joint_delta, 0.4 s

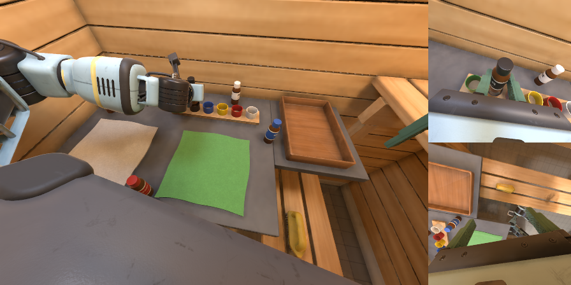R joints 149 58 -89 122 115 -102 -58, 400 -255 1022, 0 0 -100, -82 -57 0, 110. L joints 128 49 -106 120 27 -80 98, 616 260 904, 83 22 -52, 26 -97 0, 33. Torso joints 331. Base. Head 20 54. Camera 207 25 1221, 55 20 -81, 34 -94 0

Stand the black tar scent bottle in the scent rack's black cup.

L490499498500489500506467
